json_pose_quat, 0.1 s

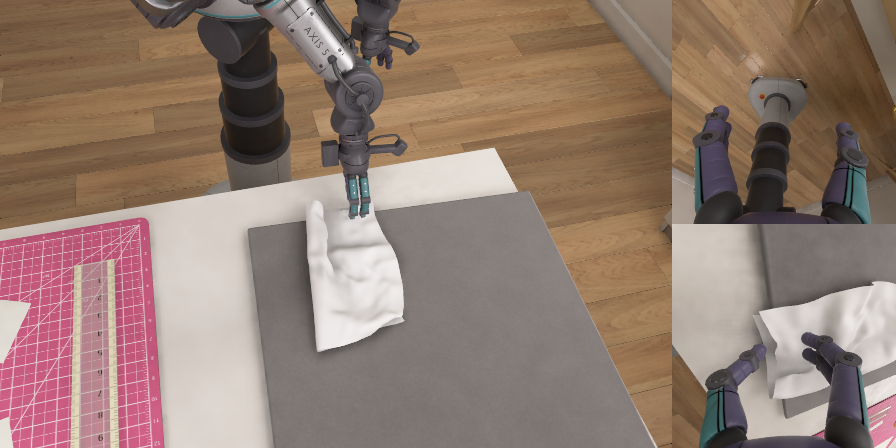R 375 -246 888, 21 -23 -95, 64 -70 31, 29, tips 0 -20 96, 8 20 97, -8 20 97. L 275 -24 902, 0 0 -100, 0 -100 0, 83, tips 0 50 96, 8 -49 97, -8 -49 97. Camera 583 -679 1510, -28 51 -82, 85 52 3
{"right": {"position": [0.375, -0.246, 0.888], "rotation": [0.145, 0.921, 0.356, 0.057], "gripper": 0.029, "thumb": [0.000, -0.020, 0.096], "index": [0.008, 0.020, 0.097], "middle": [-0.008, 0.020, 0.097]}, "left": {"position": [0.275, -0.024, 0.902], "rotation": [0.000, -1.000, 0.000, 0.000], "gripper": 0.083, "thumb": [0.000, 0.050, 0.096], "index": [0.008, -0.049, 0.097], "middle": [-0.008, -0.049, 0.097]}}

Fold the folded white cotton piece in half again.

{"right": {"position": [0.375, -0.245, 0.881], "rotation": [0.147, 0.921, 0.356, 0.058], "index": [0.008, 0.019, 0.097], "middle": [-0.008, 0.019, 0.097]}}
